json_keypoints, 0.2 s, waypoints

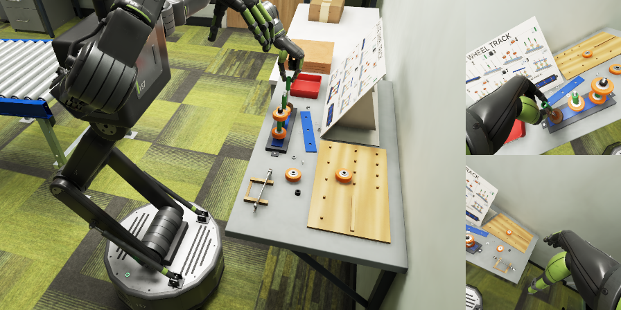R 405 -134 1282, 0 0 -100, 100 0 0, 96, tips 15 -12 123, 21 106 124, 4 106 125, -13 107 122, -28 104 102. L 460 284 963, 0 -26 -97, -100 0 0, 4, tips 15 -32 124, 16 -58 126, 6 -44 68, -10 -41 60, -21 -40 55. Base. Camera 595 -816 1599, -22 71 -67, 96 27 -3
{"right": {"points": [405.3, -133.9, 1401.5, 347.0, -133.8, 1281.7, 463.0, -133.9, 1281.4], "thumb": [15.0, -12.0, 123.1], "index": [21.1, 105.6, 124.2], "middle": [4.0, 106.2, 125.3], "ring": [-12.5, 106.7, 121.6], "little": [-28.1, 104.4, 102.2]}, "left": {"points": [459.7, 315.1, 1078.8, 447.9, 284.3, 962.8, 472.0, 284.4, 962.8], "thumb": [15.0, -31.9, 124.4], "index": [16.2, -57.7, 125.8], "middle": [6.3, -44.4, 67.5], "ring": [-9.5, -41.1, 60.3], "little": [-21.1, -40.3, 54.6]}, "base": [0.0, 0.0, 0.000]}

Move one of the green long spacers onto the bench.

{"right": {"points": [405.3, -134.4, 1401.5, 347.1, -134.2, 1281.6, 463.1, -134.4, 1281.4]}, "left": {"points": [458.8, 305.7, 1125.5, 448.9, 274.9, 1009.5, 468.9, 274.9, 1009.6], "thumb": [15.8, -38.7, 122.6], "index": [17.1, -50.7, 123.8], "middle": [6.3, -44.3, 67.1], "ring": [-9.7, -41.4, 61.0], "little": [-21.5, -40.4, 55.5]}, "base": [-0.1, -0.1, -0.001]}
